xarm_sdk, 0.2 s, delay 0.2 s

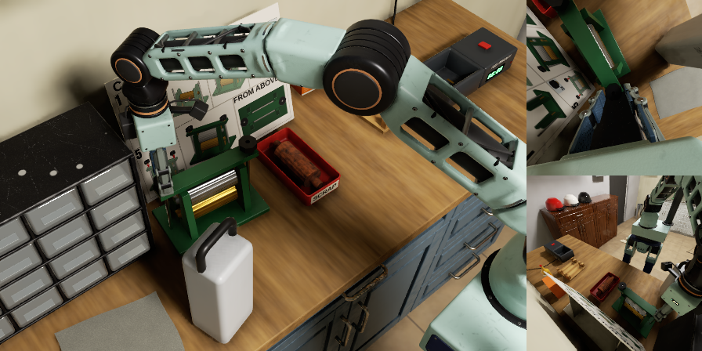R 625 262 1011, 0 0 -100, -91 41 0, 44. Base. Camera -9 615 1876, 45 -44 -77, -68 -73 1
arm.set_servo_cartesian([625.5, 261.8, 1010.9, -179.8, -0.1, -114.3])
arm.set_gripper_position(273)
base.move(0.0, 0.0, 0.0)

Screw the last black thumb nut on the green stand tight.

arm.set_servo_cartesian([625.7, 261.3, 1010.4, -179.7, -0.1, -71.4])
